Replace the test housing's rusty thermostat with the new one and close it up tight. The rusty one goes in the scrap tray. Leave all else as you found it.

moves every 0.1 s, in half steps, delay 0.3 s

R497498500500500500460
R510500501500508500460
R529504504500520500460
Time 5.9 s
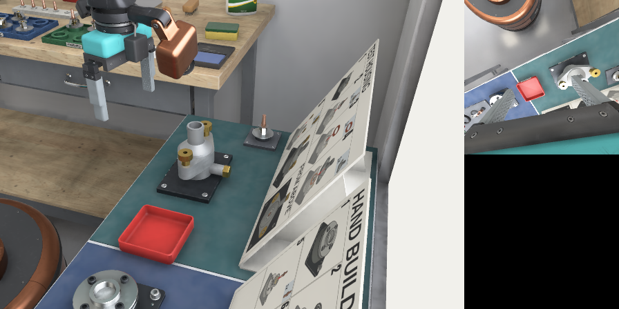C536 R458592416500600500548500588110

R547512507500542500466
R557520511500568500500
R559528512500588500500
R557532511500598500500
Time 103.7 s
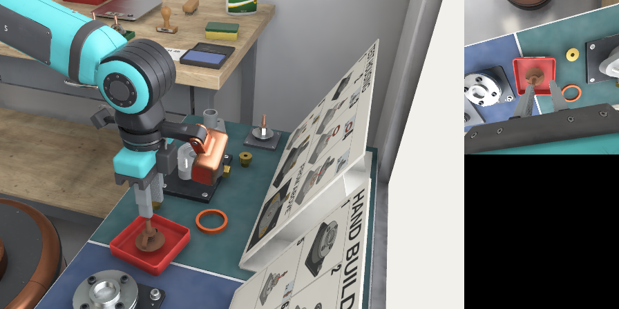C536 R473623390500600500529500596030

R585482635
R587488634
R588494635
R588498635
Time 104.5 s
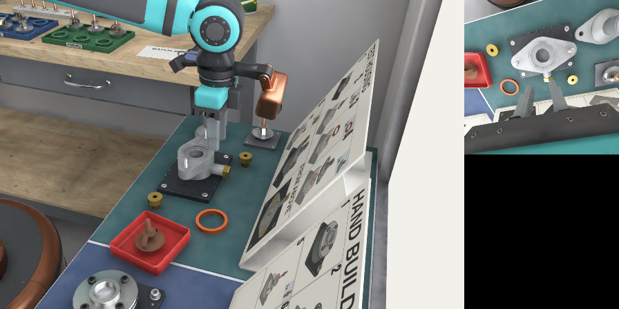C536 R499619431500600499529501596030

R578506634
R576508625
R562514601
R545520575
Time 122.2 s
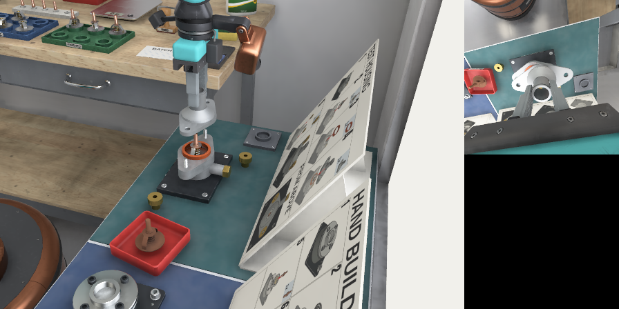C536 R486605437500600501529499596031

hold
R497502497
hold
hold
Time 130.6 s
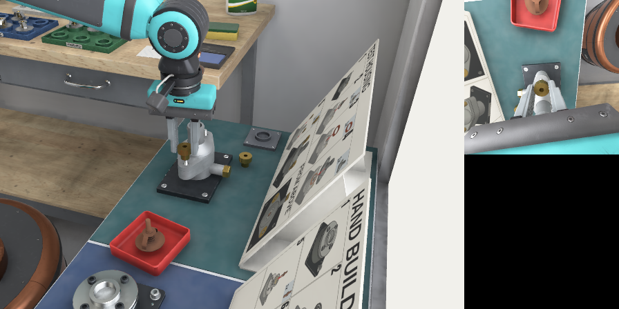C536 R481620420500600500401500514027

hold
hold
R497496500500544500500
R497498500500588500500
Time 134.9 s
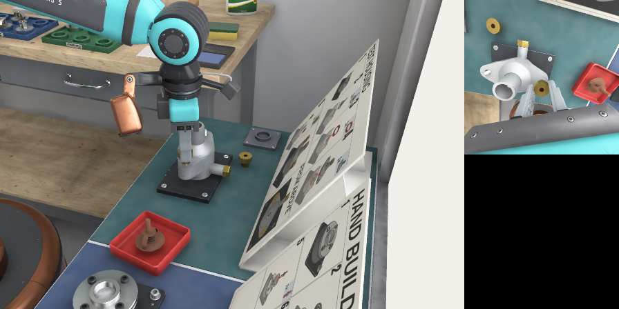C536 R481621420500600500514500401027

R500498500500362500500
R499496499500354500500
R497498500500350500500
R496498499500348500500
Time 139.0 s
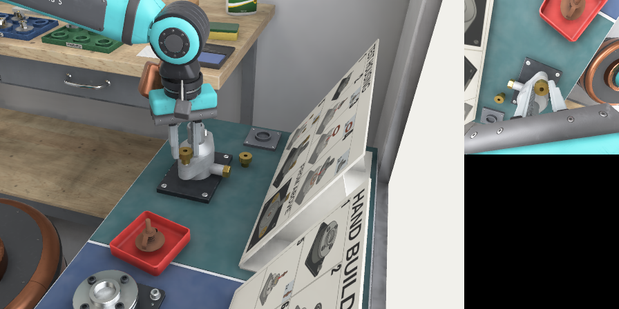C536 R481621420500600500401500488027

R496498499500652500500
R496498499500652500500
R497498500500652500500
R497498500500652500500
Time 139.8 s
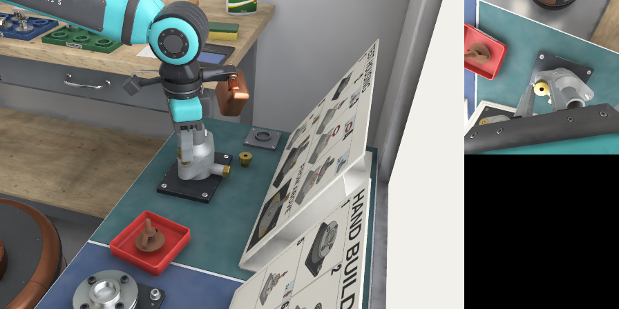C536 R481621420500600501495499600027

R497498500500652500500
R497498500500652500500
R497500500500652500500
R497500500501652501500
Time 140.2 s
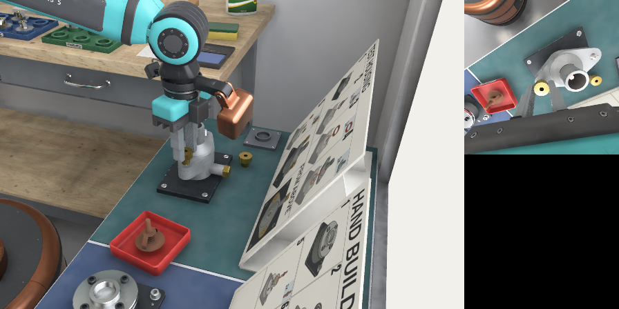C536 R481621420500600500570499571027

R497500500501652501500
R497500500501652501500
R497500500500652500500
R497500500500652500500
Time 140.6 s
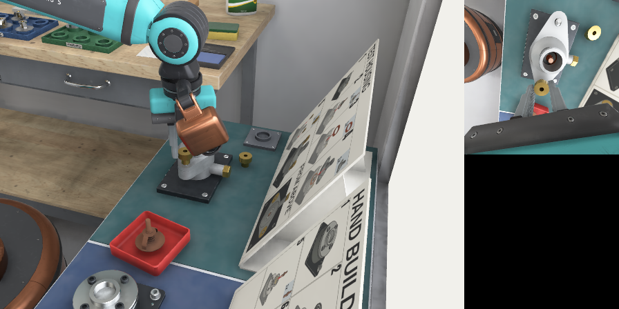C536 R481621420501600500600499497027

R497498500500652500500
R497498500500644500500
R497498500500606500500
R497498500500562500500
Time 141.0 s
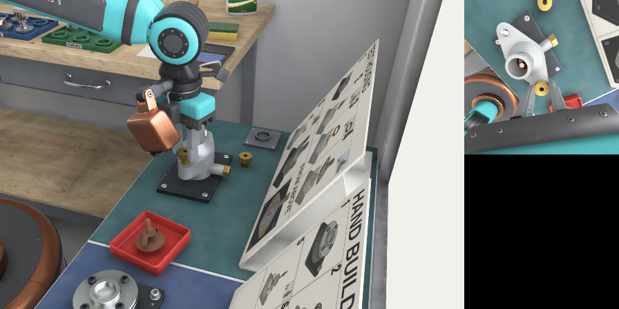C536 R481621420501600500566499425027

hold
hold
hold
hold
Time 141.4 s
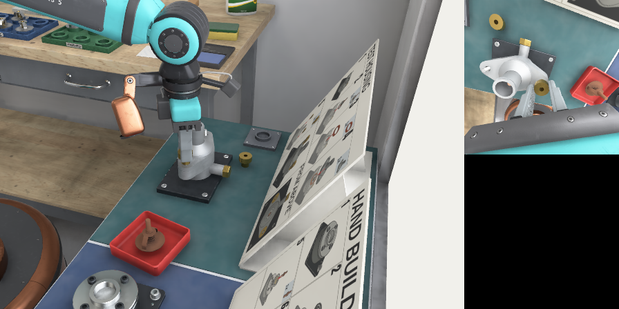C536 R481621420500600499516499401027

R497498500500454500514
R497498500500410500509
R497498500500370500500
R497496500500354500500
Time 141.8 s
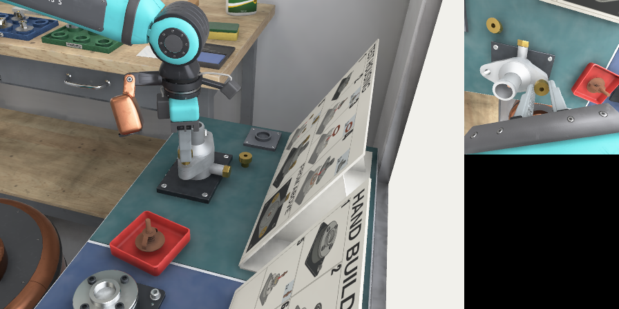C536 R481621420500600499515499401031

R497496500500350500500
R497496500500348500500
R497498500500348500500
R499498499500348500500
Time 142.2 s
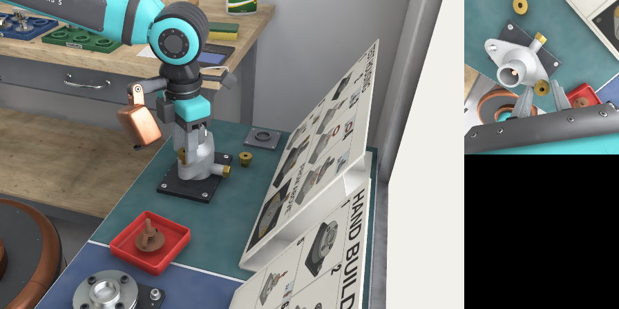C536 R481621420500600500572500431036

R499498499501348499500
R499498499501348499500
R497498500501348499500
R497498500501348499500
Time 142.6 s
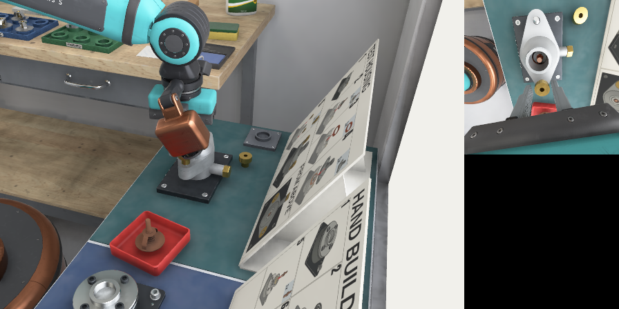C536 R481621420500600500600500506036

R497498500500348500500
R497498497500348500500
R497498497500348500500
R497498497501348499500
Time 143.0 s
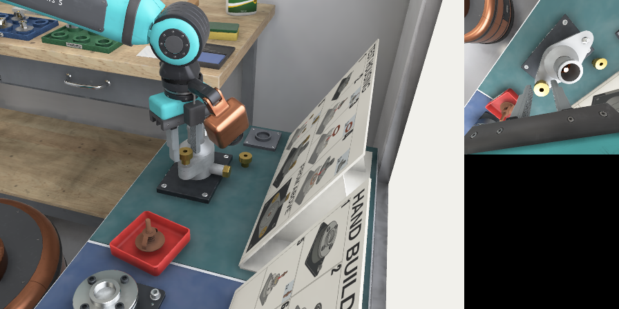C536 R481622420500600500564500577036

R499498499501348499500
R499496499501348499500
R497496500500348500500
R497496500500350500500
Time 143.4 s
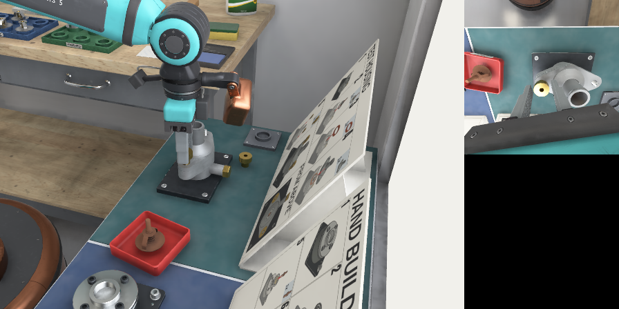C536 R481622420499600500487500599036

R497496500500350500500
R497498500500348500500
R499498499500348500500
R499498499500348500500
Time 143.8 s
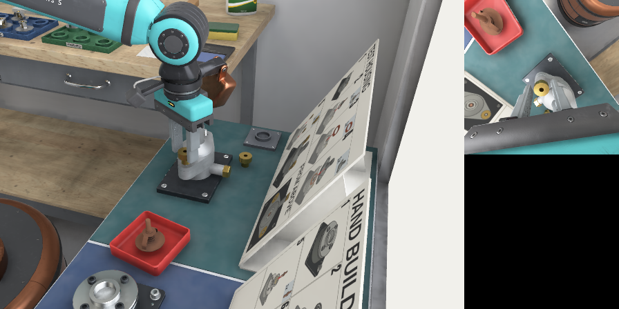C536 R481622420500600500418500558036

R499498499500348500500
R497498500500348500500
R497496500500348500500
R497496500499356501500
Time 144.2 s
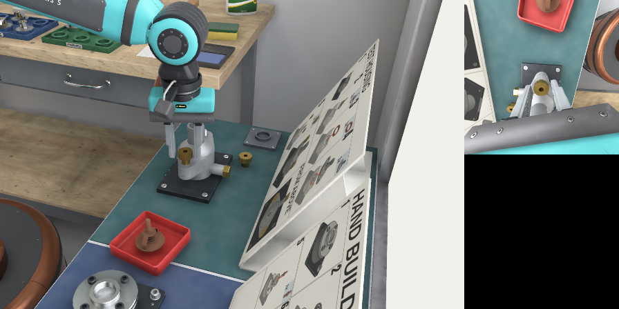C536 R481622420500600500402500480036

R497496500499394501500
hold
R499498499500476500500
hold
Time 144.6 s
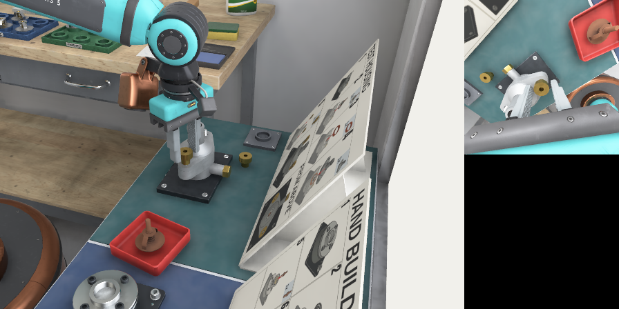C536 R481621420500600500447500415036

R499498499
hold
R497496500500508500464
R497496500500546500500
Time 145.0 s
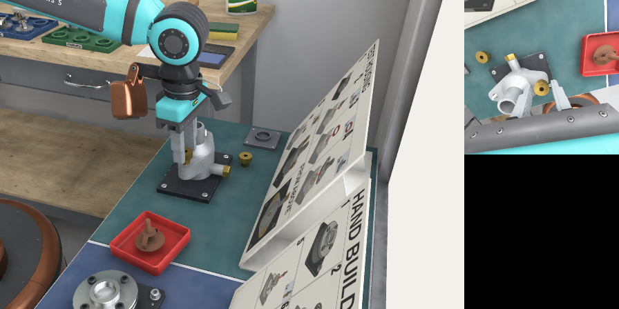C536 R481622420500600500463500407036

R497496500500590500500
R499498499500626500500
R499498499500642500500
R497498500500648500500
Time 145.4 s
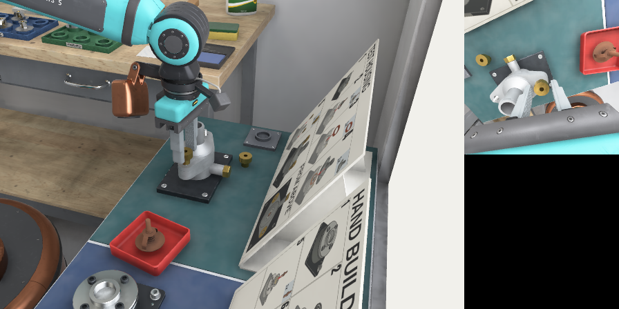C536 R481621420500600500446500416036

R497498500501652499500
R497498500501652499500
R497498500500652500500
R496498499500652500500
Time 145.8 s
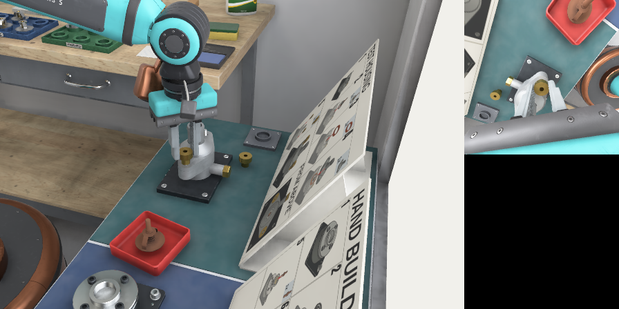C536 R481621420500600500403499478027

R496498499500652500500
R496498499500652500500
R496498499500652500500
R496498499500652500500
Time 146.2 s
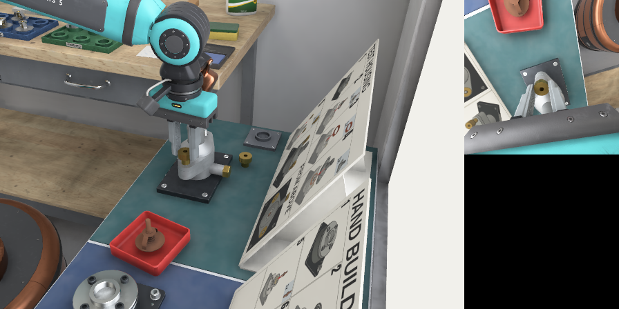C536 R481621420500600500417500556027

R496498499500652500500
R496498499500652500500
R496498499500652500500
R494498500500652500500
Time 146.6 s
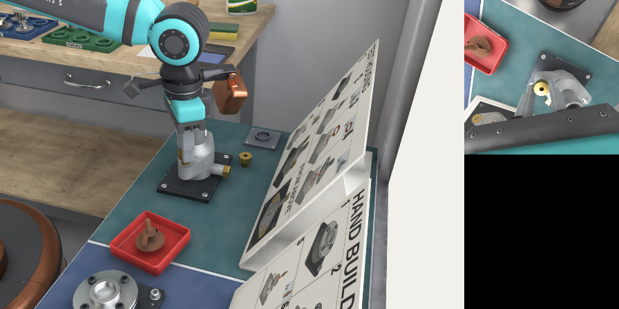C536 R481622420500600501485499599027

R494498500500652500500
R496498502500652500500
R496498502500652500500
R496498502500652500500
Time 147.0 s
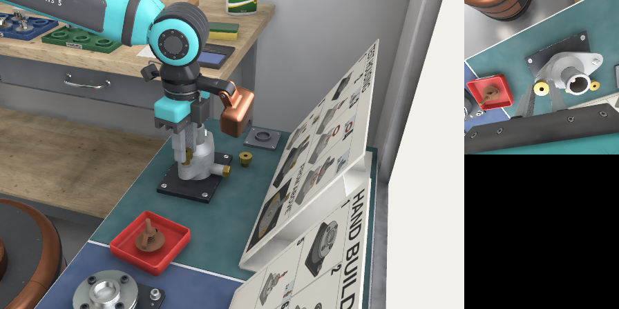C536 R481622420500600500563499578027

R496498502500652500500
R496498502500652500500
R496498502501652501500
R496498502501652501500
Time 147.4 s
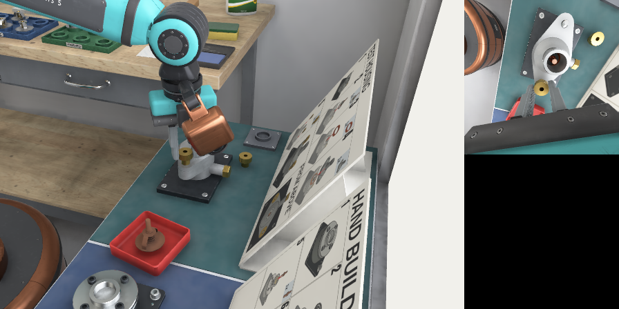C536 R481622420501600500600499507027

R496498502501652501500
R496498502500652500500
R496498502500644500500
R497498500500606500500
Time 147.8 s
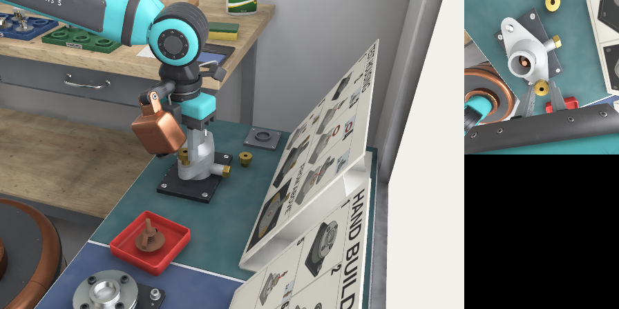C536 R481622420500600500573500432027

R497498500500562500500
hold
hold
hold
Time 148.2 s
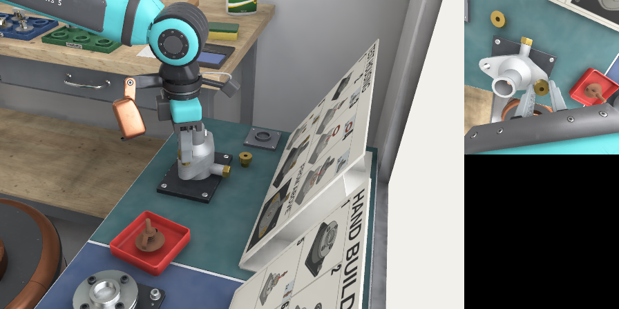C536 R481622420500600500518499402027

hold
R497498500500454500514
R497498500500408500510
R497498500500368500500
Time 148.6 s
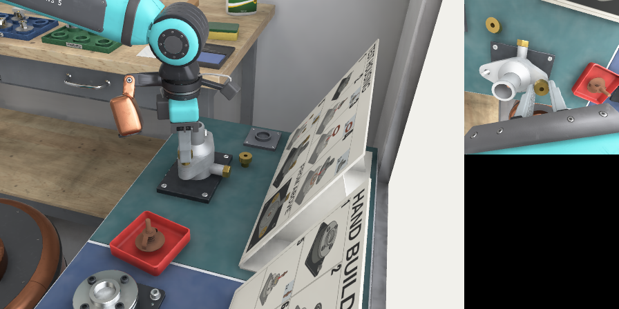C536 R481622420500600500514499401027

R497498500500354500500
R497498500500350500500
R499496499500350500500
R499496499500348500500
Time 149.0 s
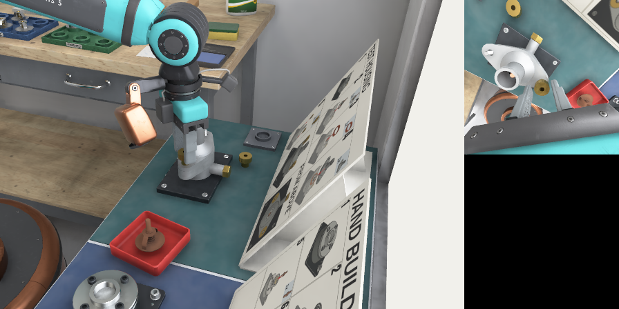C536 R481622420500600500565500424037

R497496497501348499500
R497498500501348499500
R497498500501348499500
R497498500499348499500
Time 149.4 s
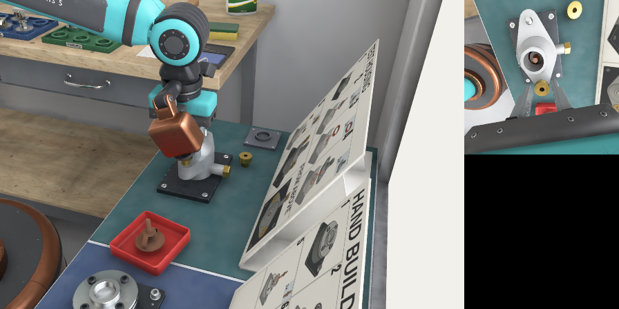C536 R481622420500600500600500495037

R497498500499348499500
R497496500500348500500
R497496500500348500500
R499498499501348499500
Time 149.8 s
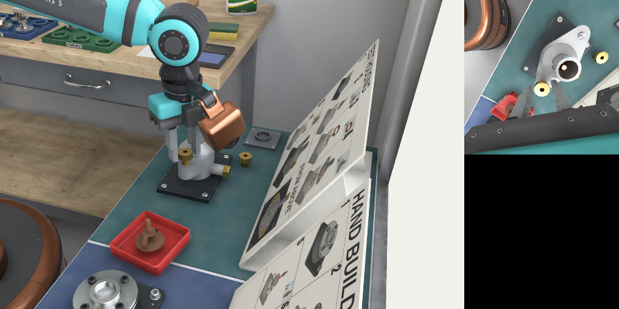C536 R481622420500600500571500570037

R499498499501348499500
R499498499501348499500
R497498500500348500500
R497496500500348500500
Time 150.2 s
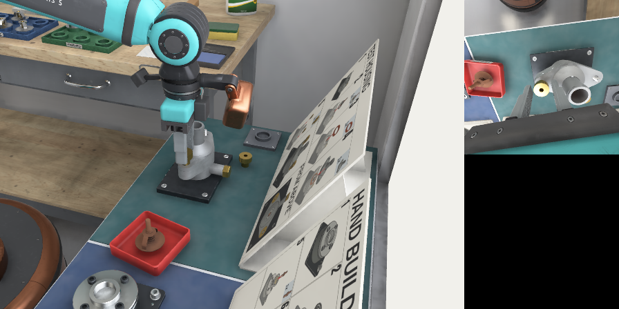C536 R481622420500600500497500600037

R496496499500348500500
R497496497500348500500
R497498497500350500500
R499498499500350500500
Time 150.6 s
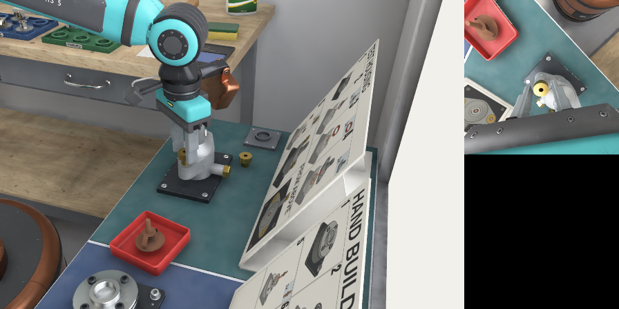C536 R481622420500600500424500566037

R499498501500348500500
R499496501499348501500
R499496501499348501500
R497498500499348501500
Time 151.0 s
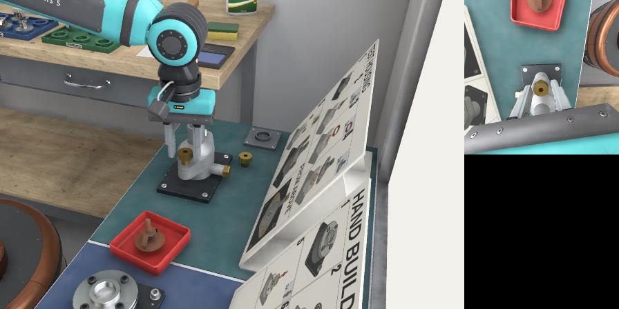C536 R481622420500600500401500490037

R499498499500356500500
R499498499500394500500
R499498499500438500500
hold
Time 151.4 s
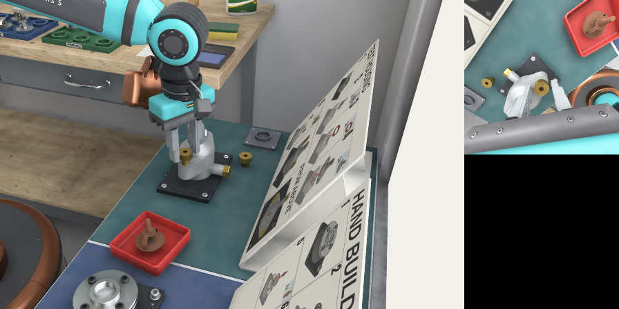C536 R481622420500600500440500420037

hold
hold
hold
R497496500500546500464
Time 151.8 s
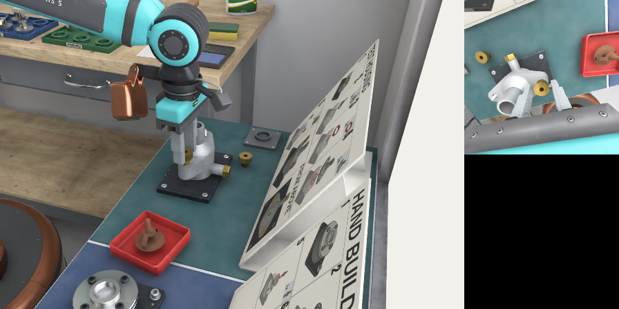C536 R481622420500600500463500407037

R497496500500592500500
R497496500500632500500
R497496500500646500500
R497496500500650500500
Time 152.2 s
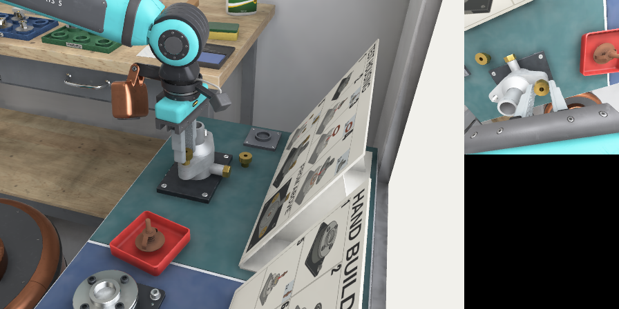C536 R481622420500600500448500415027

R497496500500652500500
R497496500500652500500
R497496500500652500500
R497496500500652500500
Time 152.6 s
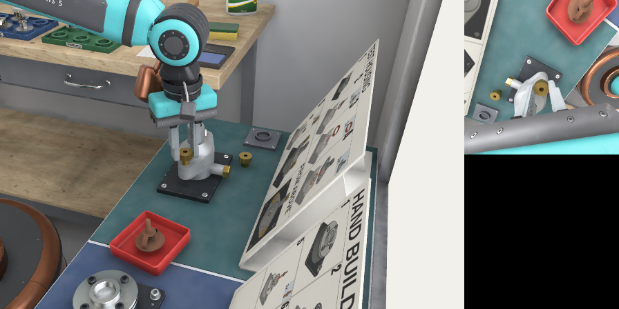C536 R481622420500600500402500478027

R497496500500652500500
R496496499500652500500
R496496499500652500500
R496496499500652500500
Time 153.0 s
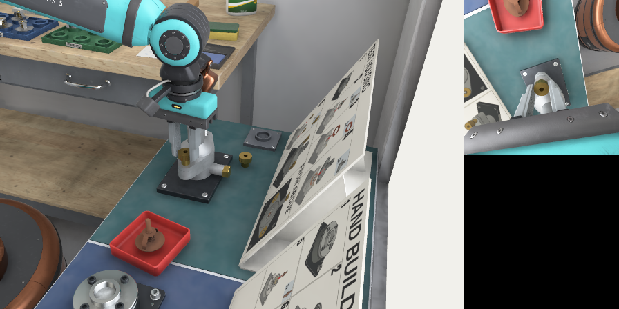C536 R481622420500600500417500556027

R496496499500652500500
R496496499500652500500
R494496500500652500500
R494496500500652500500
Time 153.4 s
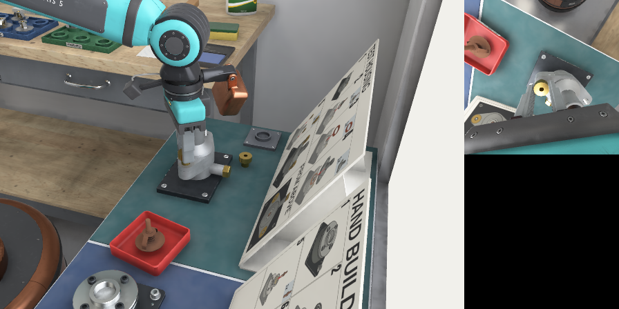C536 R481622420500600500485500599027

R494496500500652500500
R494496500500652500500
R494496500500652500500
R494496500500652500500
